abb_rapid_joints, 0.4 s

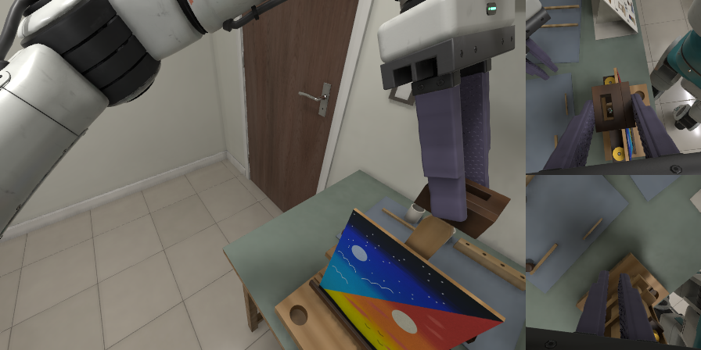R joints 144 60 -125 113 -62 94 139, 380 -301 1121, 0 0 -100, -100 5 0, 13. L joints 111 2 -75 71 -50 93 -50, 350 -129 1227, -32 -38 -87, -77 64 0, 46. Torso joints 399. Base. Head 15 40. Camera 152 21 1378, 74 20 -64, 26 -97 0
T_ROB_R: MoveAbsJ [143.6,60.0,-124.8,112.9,-62.4,93.6,138.6], vmax, fine, tool0;
T_ROB_R: g_MoveTo 13.5;
T_ROB_L: MoveAbsJ [110.8,2.0,-75.0,70.7,-50.3,92.8,-50.2], vmax, fine, tool0;
T_ROB_L: g_MoveTo 46.2;
Set_torso [399.2];
Set_base [0.0,0.0,0.0];
Set_head [15.0,39.9];

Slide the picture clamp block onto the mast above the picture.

T_ROB_L: MoveAbsJ [110.2,2.4,-75.0,71.6,-50.5,92.1,-50.3], vmax, fine, tool0;
T_ROB_L: g_MoveTo 36.4;
Set_head [15.0,40.0];
